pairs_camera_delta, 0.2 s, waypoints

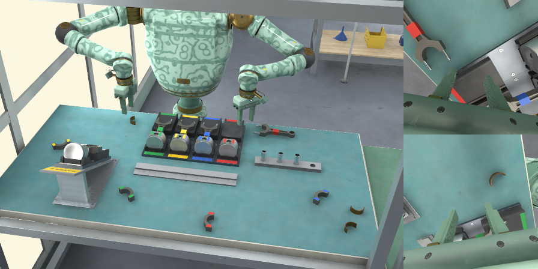R -313 -113 1958, 0 82 57, 34 -54 77, 50. L 183 -60 1946, -1 83 56, -83 31 -47, 52. Base. Camera 1152, 1 -82 -57

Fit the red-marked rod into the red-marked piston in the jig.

R: position x=+0 y=+0 z=+0 rotation rx=+0.0 ry=-0.3 rz=-0.2 | L: position x=+45 y=-1 z=+13 rotation rx=+0.4 ry=-10.4 rz=-6.8
